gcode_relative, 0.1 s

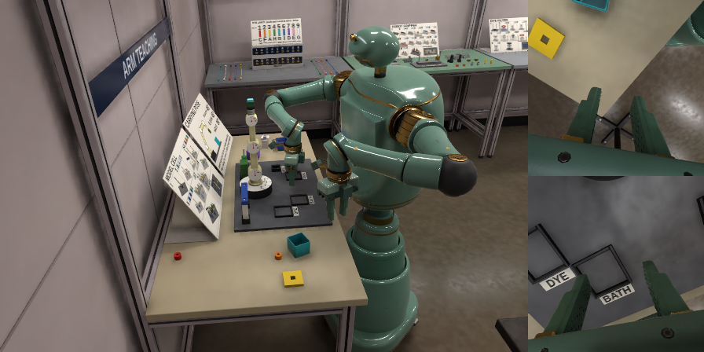R 333 -102 946, 0 0 -100, -45 -89 0, 57. L 333 305 1050, -1 0 -100, -98 -21 1, 33. Base. Camera 753 1172 1727, -20 -84 -50, -97 26 -5

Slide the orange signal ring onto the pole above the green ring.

T1 G91 G1 X18.8 Y20.0 Z-3.9
